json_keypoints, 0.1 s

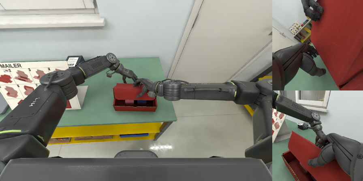R 447 -5 918, 0 58 -81, 92 31 22, 52, tips 16 5 105, 18 68 105, 3 71 105, -10 70 102, -23 68 92. L 572 38 825, -8 -13 -99, 13 98 -14, 50, tips 12 -8 104, 18 -71 106, 3 -71 105, -10 -71 102, -23 -73 92. Base. Head 0 54. Camera 126 -1 1364, 58 0 -81, 0 -100 0
{"right": {"points": [447.0, -74.6, 1015.2, 414.1, -15.7, 909.6, 480.6, 6.5, 925.8], "thumb": [16.2, 4.9, 104.6], "index": [17.7, 68.2, 105.2], "middle": [3.2, 70.8, 105.1], "ring": [-10.1, 69.6, 102.4], "little": [-23.2, 68.2, 91.9]}, "left": {"points": [581.4, 53.6, 944.2, 576.7, 72.5, 820.7, 567.9, 3.9, 830.3], "thumb": [12.4, -8.3, 104.2], "index": [17.9, -70.7, 105.7], "middle": [3.5, -70.7, 105.1], "ring": [-10.2, -71.0, 102.1], "little": [-23.3, -72.7, 91.8]}, "base": [0.0, 0.0, 0.000], "head": [-0.001, 0.949]}

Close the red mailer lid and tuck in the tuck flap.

{"right": {"points": [429.4, -74.3, 1000.4, 415.6, -13.1, 894.2, 466.4, 4.4, 913.0], "thumb": [13.1, 11.4, 104.5], "index": [17.7, 67.6, 105.2], "middle": [3.2, 70.4, 105.0], "ring": [-10.5, 68.8, 102.5]}, "left": {"points": [581.5, 53.6, 943.8, 576.9, 72.5, 820.3, 567.9, 4.0, 829.8], "thumb": [12.5, -8.3, 104.2], "index": [18.4, -70.3, 106.0], "middle": [3.6, -70.5, 105.1], "ring": [-10.1, -70.8, 102.1], "little": [-23.2, -72.4, 91.6]}, "base": [-0.2, 0.2, 0.000], "head": [-0.003, 0.948]}
